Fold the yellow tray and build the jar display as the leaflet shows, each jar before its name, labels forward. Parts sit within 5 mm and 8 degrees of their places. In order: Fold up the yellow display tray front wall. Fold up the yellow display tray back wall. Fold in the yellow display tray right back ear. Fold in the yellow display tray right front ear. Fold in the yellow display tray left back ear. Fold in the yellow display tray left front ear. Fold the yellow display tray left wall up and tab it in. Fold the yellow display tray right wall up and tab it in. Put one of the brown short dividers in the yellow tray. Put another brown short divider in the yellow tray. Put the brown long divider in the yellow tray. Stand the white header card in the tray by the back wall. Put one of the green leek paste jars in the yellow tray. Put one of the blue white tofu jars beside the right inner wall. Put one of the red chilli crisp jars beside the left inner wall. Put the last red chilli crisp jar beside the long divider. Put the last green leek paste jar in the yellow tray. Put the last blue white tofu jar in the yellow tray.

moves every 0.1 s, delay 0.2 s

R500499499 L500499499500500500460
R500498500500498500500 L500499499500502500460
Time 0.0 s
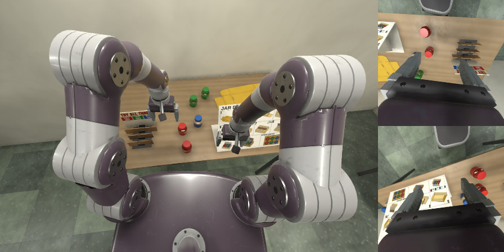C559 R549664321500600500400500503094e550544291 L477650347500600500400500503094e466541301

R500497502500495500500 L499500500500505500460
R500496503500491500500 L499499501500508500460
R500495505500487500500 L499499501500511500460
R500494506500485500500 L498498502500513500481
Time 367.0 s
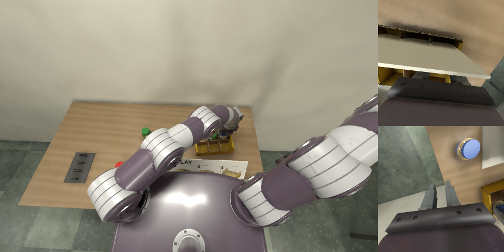C559 R607689295500600500402500519024e600562290 L555708359499599513600500506045e515608315

L499499499500500500514
L499499499500500500510
hold
hold
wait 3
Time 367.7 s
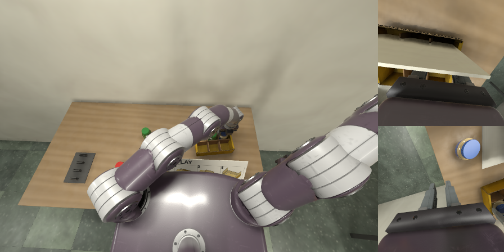C559 R607689295500600500402500519024e600562290 L555708359499599513600500506055e515608315

hold
L499494498
L498489498
L499484497
L499480496
L496476493
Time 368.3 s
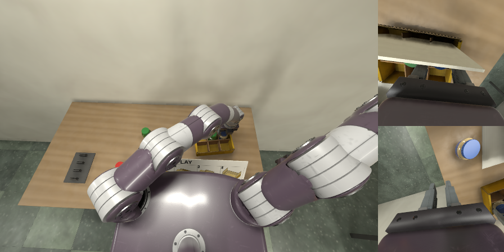C559 R607689295500600500402500519024e600562290 L555705358499599513600500506055e514604315

L491476490500499500500
L481481487500494499500
L471488485500489498500
L461493484499486498500
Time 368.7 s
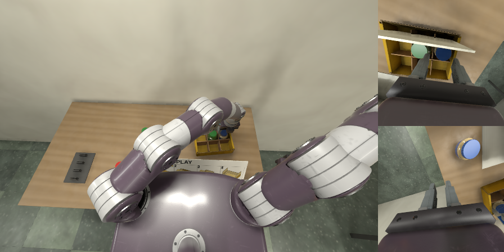C559 R607689295500600500402500519024e600562290 L551696355500599514600499510055e513592313

L454495483499485498500
L449496484499485498500
L447497485500485499500
L447497487500484499500
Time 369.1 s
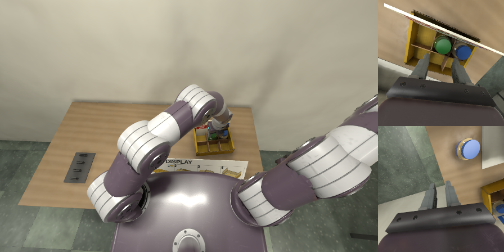C559 R607689295500600500402500519024e600562290 L533693348501599513595495530055e504579312

L447497488499484498500
L448499491499485498500
L449501494499485498500
L450502496499484498500
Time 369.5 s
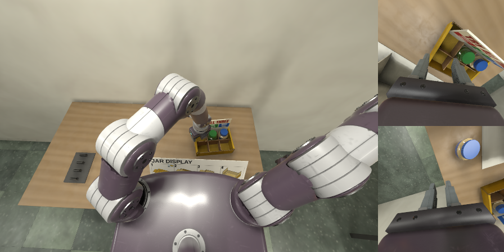C559 R608689295500600500402500519024e600562290 L512692344501599513586492551055e493572313

L452501497499484498500
L452499499499484498500
L452498500500485497500
L452499501500485497500
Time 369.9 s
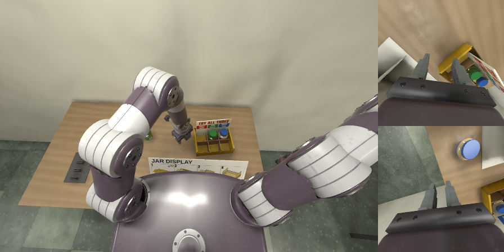C559 R608689295500600500402500519024e600563290 L491693343503599512571490570055e481569317

L452499501499484498500
L453499497499484498500
L453498494499484497500
L452498489499484497500
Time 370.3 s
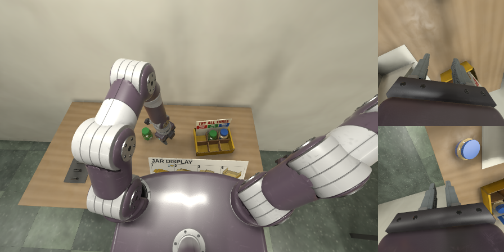C560 R608689295500600500402500519024e600563290 L472693343505599512552487584055e466567322

L451498485499483497500
L451499481499483496500
L452500478499483496500
L453499475499483497500
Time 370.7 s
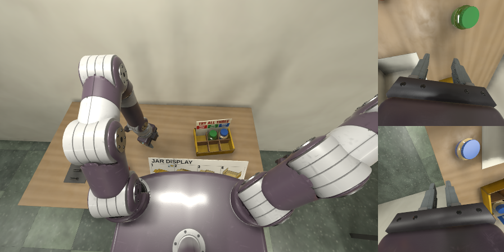C559 R608689295500600500402500519024e601563290 L452692337508599512530486594055e447566323

L456498473499483497500
L462499471499483496500
L467501469499483496500
L471503466499483496500
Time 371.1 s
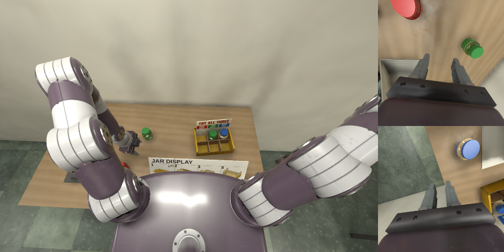C559 R608689295500600500402500519024e601563290 L434692326511598514504486599055e427566317

L474503465498483496500
L476502465497483495500
L478501464497483495500
L480501462498483495500
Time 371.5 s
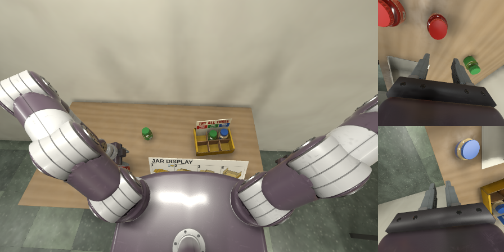C559 R608689295500600500402500519024e601563290 L422693312515598515478489597055e410567306

L484501459498483495500
L488505455497484495500
L492510453497485495500
L496515459498487496500
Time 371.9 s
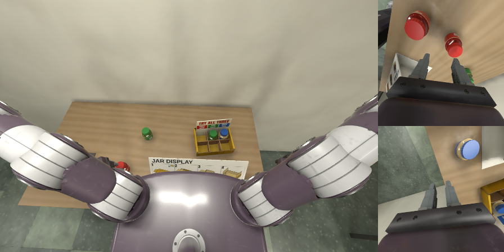C559 R608689295500600500402500519024e601563290 L416694294520597517454494589055e396569288

L499518467498489497500
L501518480498494498500
L501516490498498499500
L500509497
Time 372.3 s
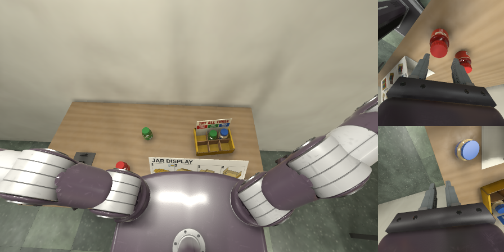C559 R608689295500600500402500519024e601563291 L415701281522596518441498580055e389578272

hold
hold
hold
hold
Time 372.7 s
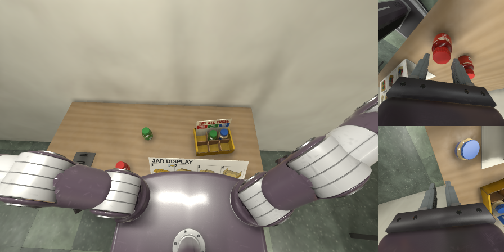C559 R608689295500600500402500519024e601563291 L415704280522596517440499580055e388580271

hold
L500500500
hold
L501500501
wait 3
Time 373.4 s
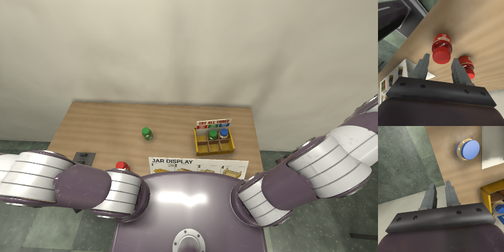C559 R608689295500600500402500519024e601563291 L415704280522596517440500580055e388580272

L500502499500498500507
L499505498500496500500
L499508499e495509498
L499509500
L499507500
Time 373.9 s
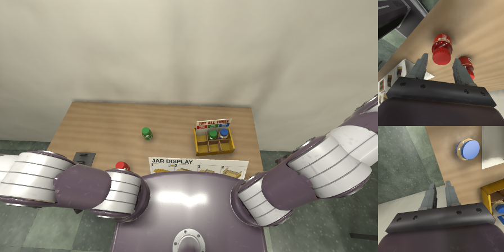C559 R608689295500600500402500519024e601563291 L415705280522596518438500578062e387583271

L500504500
hold
L500500500
hold
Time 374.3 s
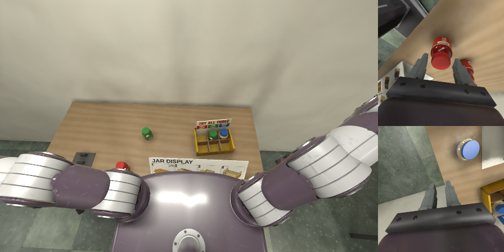C559 R608689295500600500402500519024e601563290 L415709280522596518438500578062e387585271

hold
L500499500500500500494
hold
hold
L501500499500500500494
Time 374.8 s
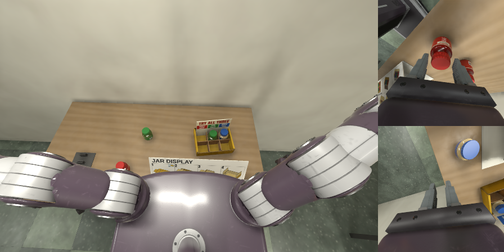C559 R608689295500600500402500519024e601563291 L415708280522596518438500578056e387585271

hold
L500500500500500500494
hold
L500499500500500500494
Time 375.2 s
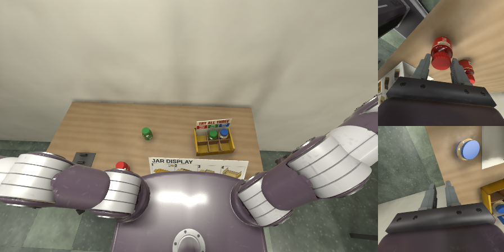C559 R608689295500600500402500519024e601563291 L415709280522596518438500578046e387585271

hold
L500499500500500500494
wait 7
L501490499
L501479499
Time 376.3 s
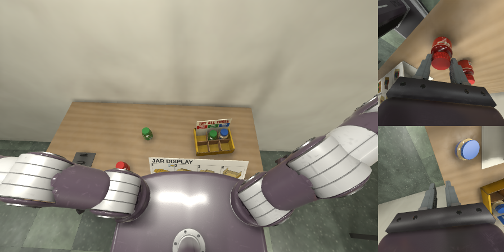C559 R608689295500600500402500519024e601563291 L415709280522596517438500578045e387585271

L502469501
L504463504501499500500
L508460511501498500500
L512462517
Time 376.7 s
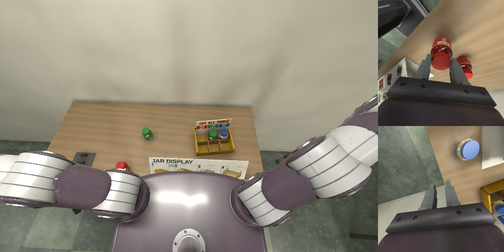C559 R608689295500600500402500519024e601563291 L415699280521596517437500578045e390573271

L514472523500498499500e523472524
L513484527500497499500
L511491531501496499500
L509493536501496500500
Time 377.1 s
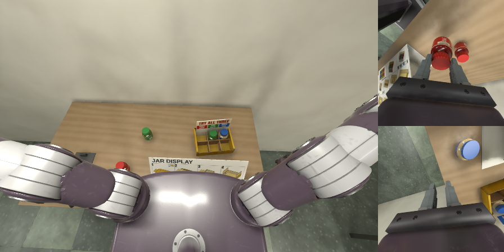C559 R608689295500600500402500519024e601562290 L420684288521596518435500576045e400559282

L510494540501496500500
L513494544501496500500
L514495546501496499500
L514497545501496499500
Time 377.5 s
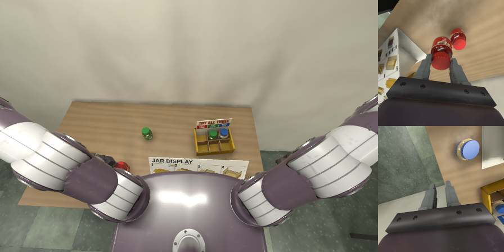C559 R608689295500600500402500519024e601562290 L424681304519596519430500572045e409556298

L515498543501495500500
L517500541501495500500
L519500542501495499500
L521500543501495499500
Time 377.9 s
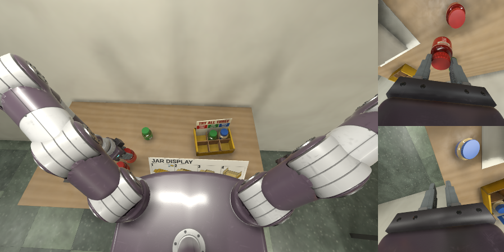C559 R608689295500600500402500519024e601562290 L431681323518596520426499567045e422556311

L522498544501494500500
L524497544501494500500
L526497539501495499500
L528498534501495499500
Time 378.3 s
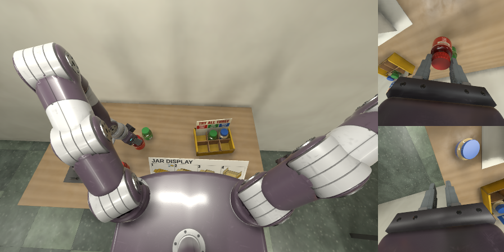C559 R608689295500600500402500519024e601562290 L440681341516596522420499560045e435557320

L527499526501494500500
L527499520501494500500
L528500510501493499500
L530500501500492499500
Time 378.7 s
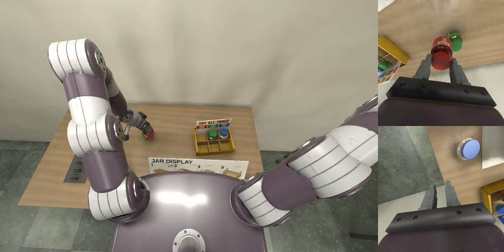C560 R608689295500600500402500519024e601562290 L451681354514596524416499554045e447558324

L534501496500492500500
L538503493500492500500
L541504492500491499500
L543504494501490499500
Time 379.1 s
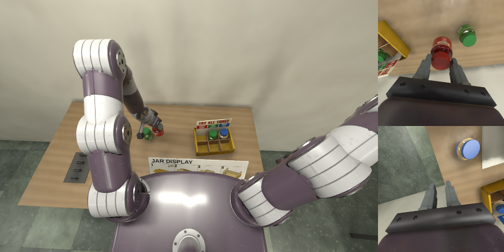C560 R608689295500600500402500519024e601562290 L465682355511596525410499543045e460558325

L544505495500491499500
L543505496500491499500
L542505497500490499500
L541504498500489499500
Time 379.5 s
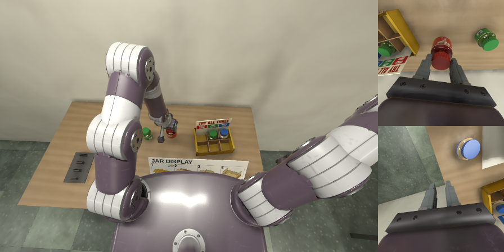C559 R608689295500600500402500519024e600562290 L484684353508596527405499530045e477561323

L540503498500488500500
L540502499501487500500
L539502500501487499500
L538503501500488499500
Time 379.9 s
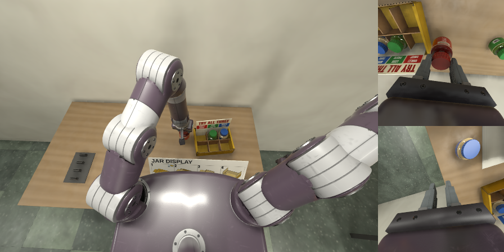C559 R608689295500600500402500519024e600562290 L501687352503596528401499513045e492564320

L537504503500489499500
L534504504500491499500
L522504504500494499500
L508504504500496499500
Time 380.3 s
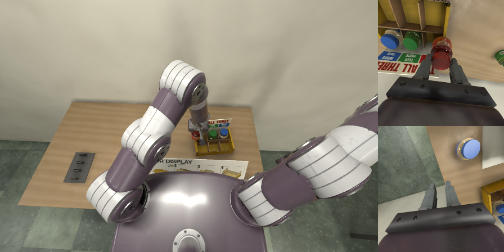C559 R608689295500600500402500519024e600562290 L518689353498596528400499496045e502570316

L500502502
hold
hold
hold
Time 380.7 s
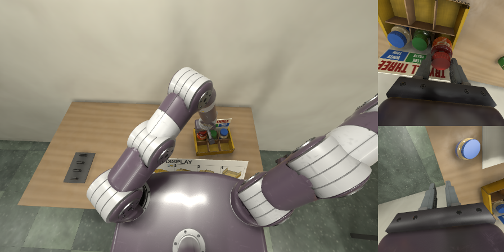C560 R608689295500600500402500519024e600562290 L522691355498596528400500491045e504572316

hold
hold
hold
L497499499
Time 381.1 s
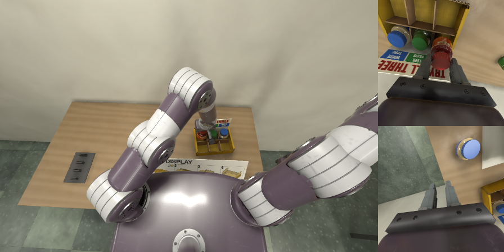C559 R608689295500600500402500519024e600562290 L522691355498596528400500491045e504572316

hold
hold
hold
hold
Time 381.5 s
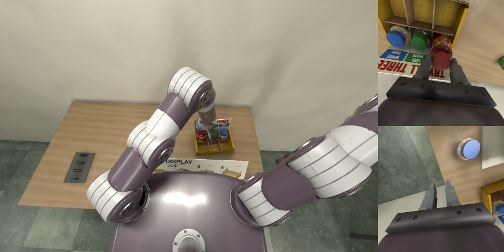C559 R608689295500600500402500519024e600562290 L522691355498596528400500491045e504572317

L499499500500499500500
L499500501500498500500
L500501501500498500500
L500502501
L499503500
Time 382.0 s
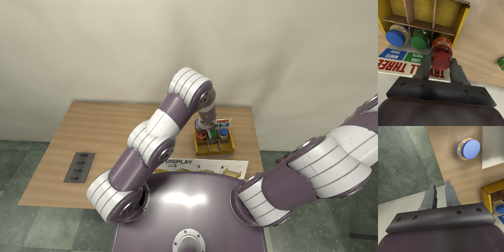C559 R608689295500600500402500519024e600562290 L522691355497596528401500489045e504573317

L499503499
L499503498
L498503498
L498504499
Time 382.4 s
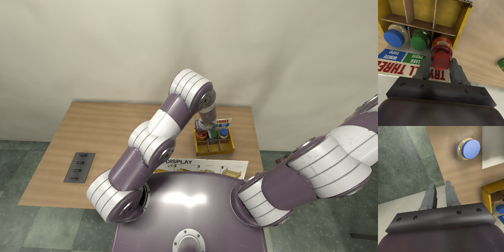C560 R608689295500600500402500519024e600562290 L522693356497596528401500489045e504574318

L499504499
L499504499
L498504498
L498505498
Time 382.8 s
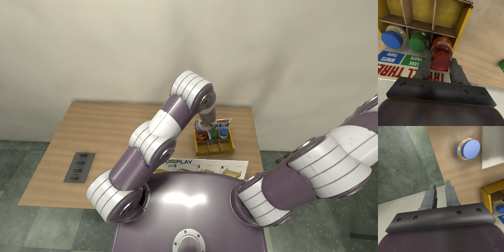C560 R608689295500600500402500519024e600562290 L522696356497596528401500489045e505576318

L499505498
L499504498
L499504499
L499505499
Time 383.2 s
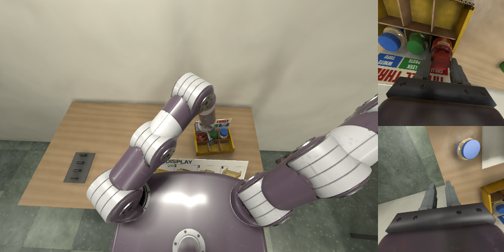C560 R608689295500600500402500519024e600562290 L521698355497596528401500489045e505578319

L499505499
L500504499
L499504499
L499504499
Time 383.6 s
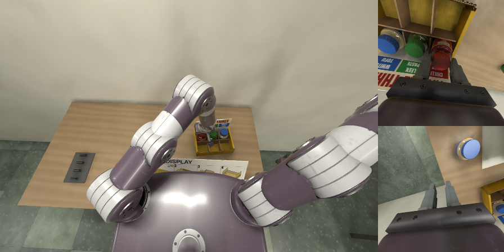C560 R608689295500600500402500519024e600562290 L522701356497596528401500489045e506581319

L499504499
L499504498
L499504498
L499503499
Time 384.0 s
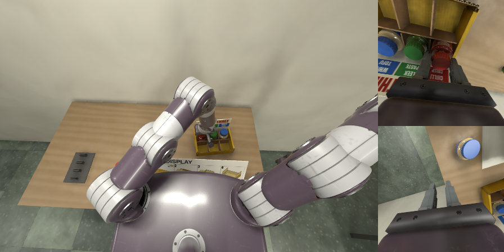C560 R608689295500600500402500519024e600562290 L522703355497596528401500489045e507583320

L499503500
L498503499
L498502499
L499500499
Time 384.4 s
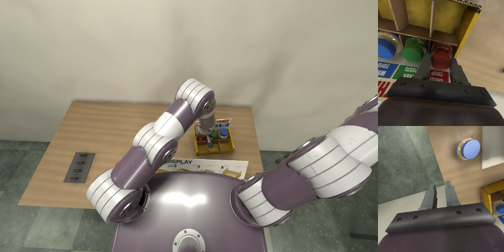C560 R608689295500600500402500519024e600562290 L522705356497596527401500489045e507585321

L499500499
L499500498
L499501498
L499501499
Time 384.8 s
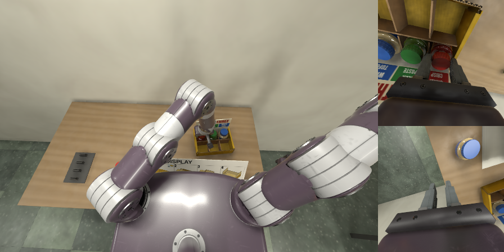C560 R608689295500600500402500519024e600562290 L522706356497596528401500489045e507586321

hold
L499500499
L499501499
hold
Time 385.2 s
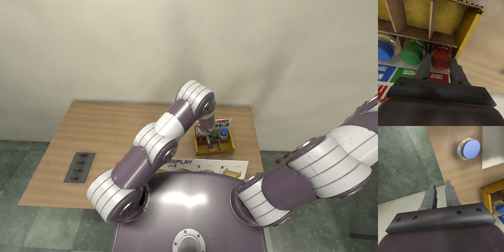C560 R608689295500600500402500519024e600562290 L522707356497596528401500489045e507586321

L499499499
hold
hold
hold
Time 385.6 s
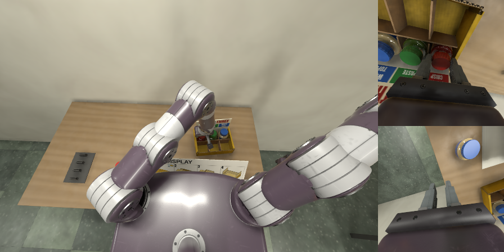C559 R608689295500600500402500519024e600562290 L522707356497596528401500489045e507587321

hold
hold
L498499499500500500514
L498499499500500500510
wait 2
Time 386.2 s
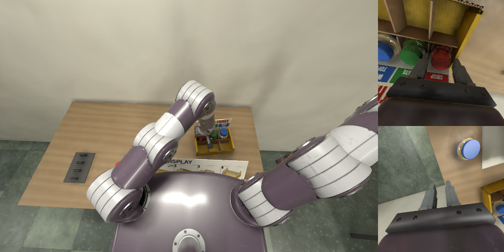C559 R608689295500600500402500519024e600562290 L521707356497596528401500489055e507586321

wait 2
L499495497
L498490496
L498484497
L498480497
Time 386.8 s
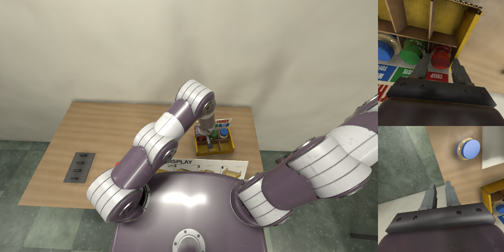C560 R608689295500600500402500519024e600562290 L521705355497596528401500489055e507585320

L494479496
L489481494
L480486493499504500500
L472491493499508501500
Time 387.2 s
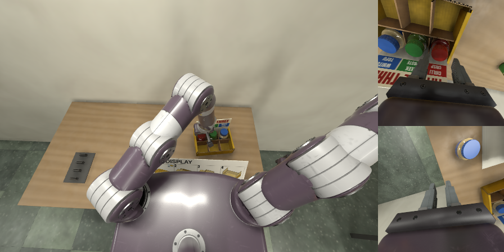C559 R608689295500600500402500519024e600562290 L519697354497596528401500489055e504576319

L465494494499510502500
L461495494499512502500
L457497494498512502500
L455498495498512502500
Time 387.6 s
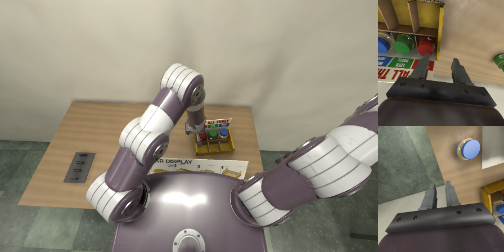C559 R608689295500600500402500519024e600562290 L506694352499596527400498504055e496571321

L456498495499511502500e470494509
L457497496499510502500
L459498498498510502500
L458498499498509502500
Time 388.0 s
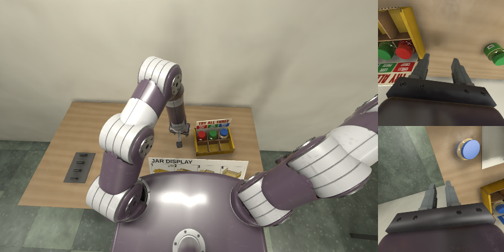C559 R608689295500600500402500519024e600563290 L488693351501597524402496520055e482569325

L458497499498508502500
L458497498498508502500
L459498500498509502500
L460499501499509502500
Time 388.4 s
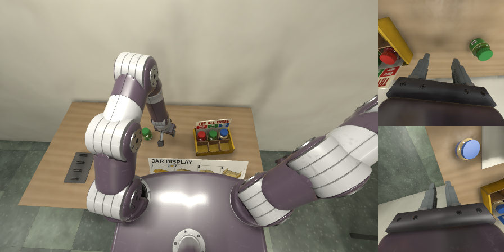C559 R608689295500600500402500519024e600563290 L471692351502598521406495533055e467567327

L462500500499508502500
L464501496498508502500
L466501492497507502500
L467501489497506502500
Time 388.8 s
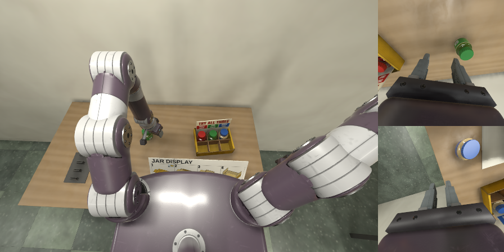C559 R608689295500600500402500519024e601563290 L455692350503598518411494545055e454567328

L466501484498505502500
L465501479497505502500
L466501475497505502500
L467501471497505502500
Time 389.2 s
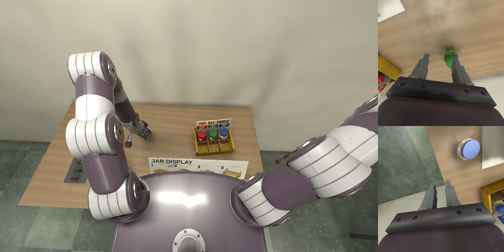C559 R608689295500600500402500519024e601563290 L441693344502599514415494552055e441567326

L469502470497505502500
L471502470497505502500e473502486
L473503469497505502500
L474504468496505502500
